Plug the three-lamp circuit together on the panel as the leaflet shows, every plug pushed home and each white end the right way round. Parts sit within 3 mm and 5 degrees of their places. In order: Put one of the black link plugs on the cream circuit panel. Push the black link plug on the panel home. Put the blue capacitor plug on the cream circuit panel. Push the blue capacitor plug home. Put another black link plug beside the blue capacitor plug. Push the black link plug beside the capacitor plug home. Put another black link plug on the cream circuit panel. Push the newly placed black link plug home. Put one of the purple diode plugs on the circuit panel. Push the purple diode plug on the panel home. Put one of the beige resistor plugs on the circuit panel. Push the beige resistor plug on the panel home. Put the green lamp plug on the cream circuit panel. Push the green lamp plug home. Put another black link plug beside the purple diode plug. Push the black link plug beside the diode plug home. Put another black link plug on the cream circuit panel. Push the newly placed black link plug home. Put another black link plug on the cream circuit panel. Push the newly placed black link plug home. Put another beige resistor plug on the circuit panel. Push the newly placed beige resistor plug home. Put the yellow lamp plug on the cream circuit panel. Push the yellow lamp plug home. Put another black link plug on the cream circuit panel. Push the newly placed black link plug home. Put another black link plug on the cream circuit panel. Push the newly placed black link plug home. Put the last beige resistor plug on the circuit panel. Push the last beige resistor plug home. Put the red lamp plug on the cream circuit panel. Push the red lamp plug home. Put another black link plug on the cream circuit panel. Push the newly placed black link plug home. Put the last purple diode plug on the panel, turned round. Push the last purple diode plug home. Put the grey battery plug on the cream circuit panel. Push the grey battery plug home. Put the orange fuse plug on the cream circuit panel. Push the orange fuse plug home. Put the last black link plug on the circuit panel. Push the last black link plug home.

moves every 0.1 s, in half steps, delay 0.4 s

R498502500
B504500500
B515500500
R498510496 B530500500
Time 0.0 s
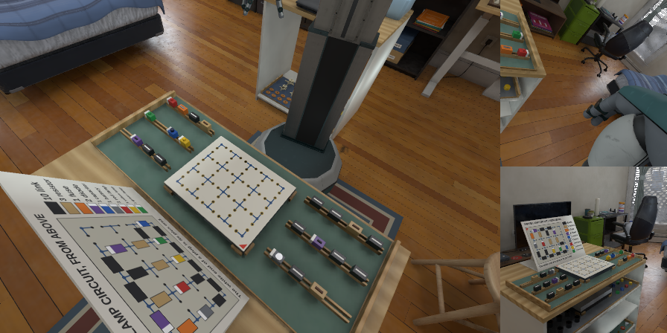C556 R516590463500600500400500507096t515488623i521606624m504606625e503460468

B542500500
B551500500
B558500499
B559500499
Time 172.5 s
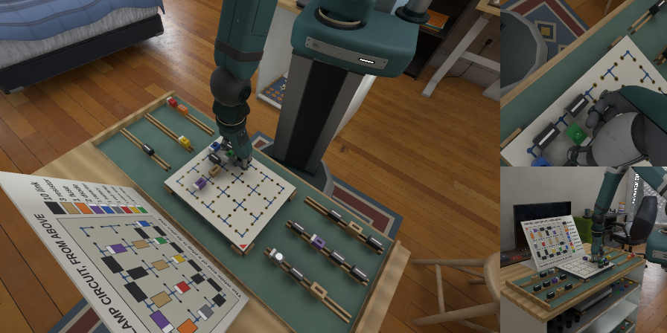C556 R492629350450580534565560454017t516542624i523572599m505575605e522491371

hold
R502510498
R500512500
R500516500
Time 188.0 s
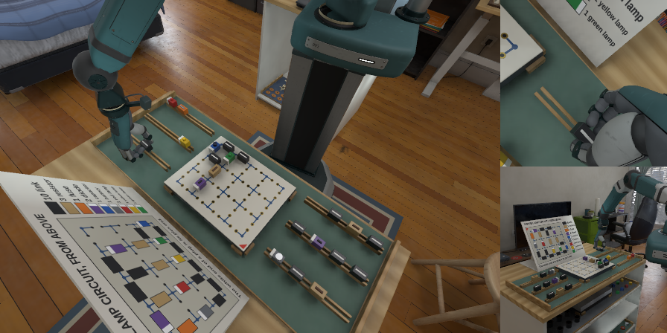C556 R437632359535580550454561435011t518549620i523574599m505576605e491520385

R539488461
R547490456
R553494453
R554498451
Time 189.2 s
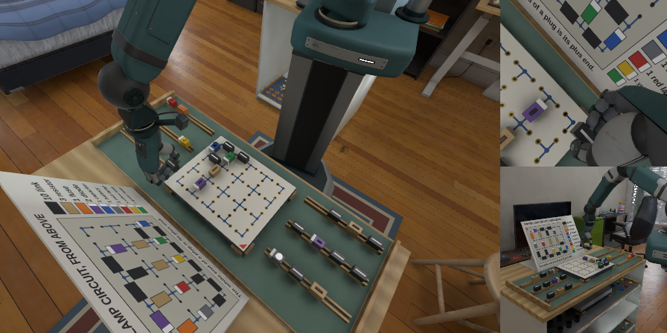C556 R464624333534579550455561435011t518549620i523574599m505576605e506507371

R536512469
R526518479
R514524486
R507530491
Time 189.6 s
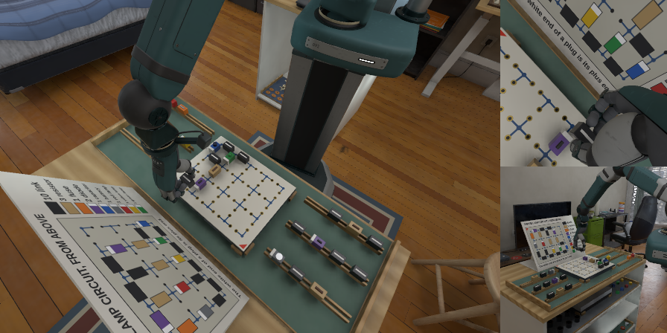C556 R475624323534580550455561434011t518549620i523574599m505576605e512506366

R501532496
R500532500
R500526500
R500520500
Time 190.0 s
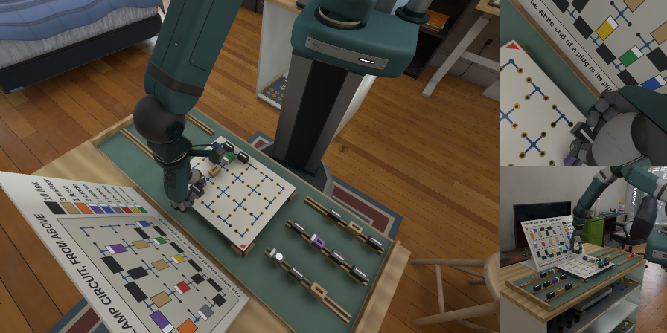C556 R478627320534579550455561435011t518549620i523574599m505576605e513508363

R500514500
R500510500
hold
R500508500
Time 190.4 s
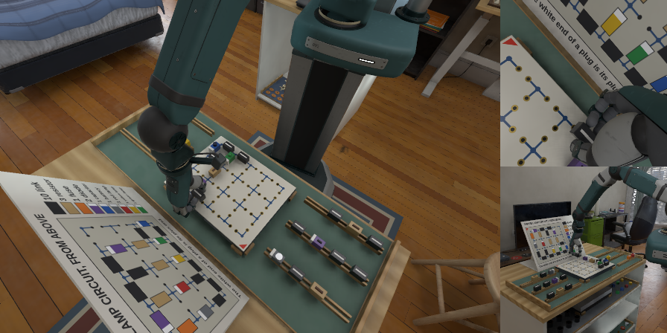C556 R478631320534579550455561435011t518549620i523574599m505576605e512511362

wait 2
R498508500
hold
R498510500
hold
R500512500
R500516500
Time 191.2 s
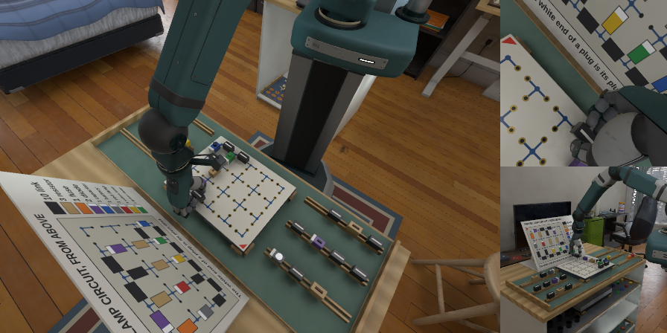C556 R478632320534580550455561435011t518549620i523574599m505576605e512512362

R500516500
R500516500
R502516500
R502514502
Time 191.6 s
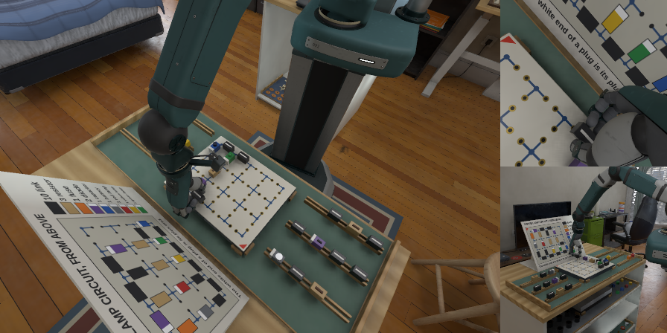C556 R478633320534580550455561435011t518549620i523574599m505576605e512512362

R500512502
hold
hold
Rt498490504i500499500m500499500
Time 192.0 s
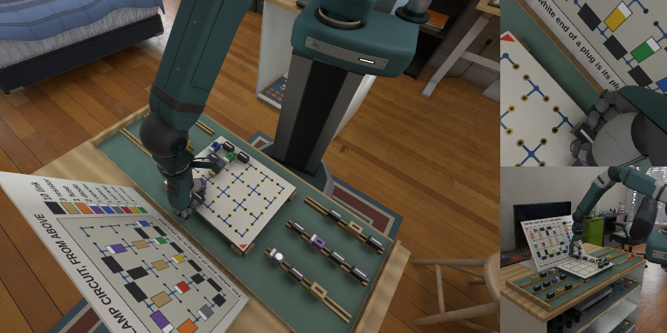C556 R478634319534580550455560434011t518549620i523574599m505576605e512513361

Ri500500501
Rt498490503i500501500m500501500
Rt498491502i500501500m500501500
R500508500t499495501
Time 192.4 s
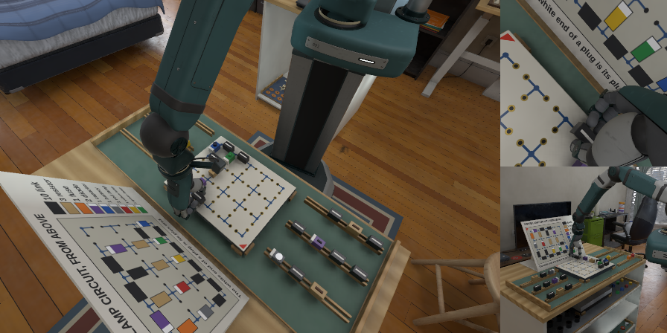C556 R478634320534580550455560434012t517547621i523573599m505575605e512513361

Rt500500501
Rt500504500
Rt500504499
hold
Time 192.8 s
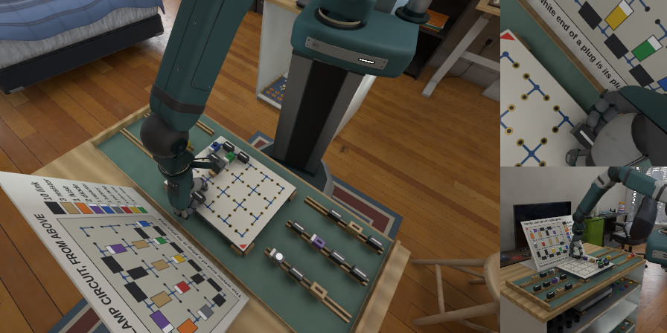C556 R478635320534580550455561435024t515535625i523574599m505576605e512514361

Rt500502499
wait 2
R500506500t500499501
R500504498
R500498498
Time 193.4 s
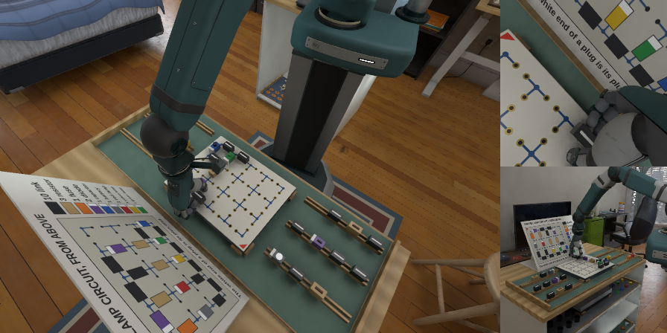C556 R478635320534580550455561435020t515540624i523574599m505576605e512514361

R498492498
R498490496
R495492493
R490498485
R487504479
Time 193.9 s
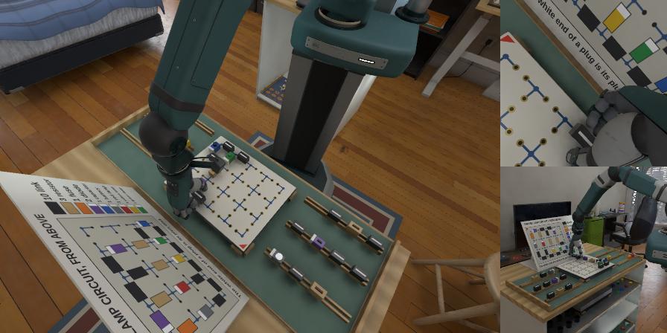C556 R478632319534580550455561434021t515539625i523574599m505576605e512512362

R488508483
R490508487
R493508493
R498512496
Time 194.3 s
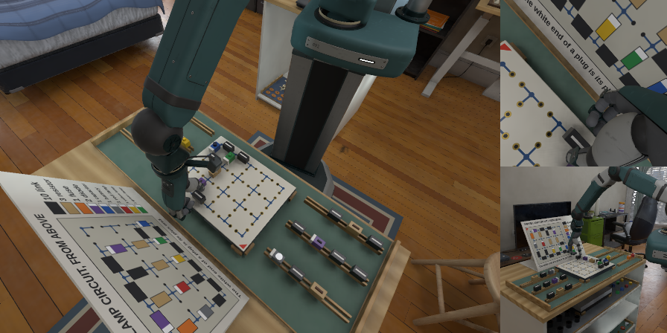C556 R476630316534580550455561435021t515539625i523574599m505576605e512513361

R500514498
R500516500
R500516500
R500516498
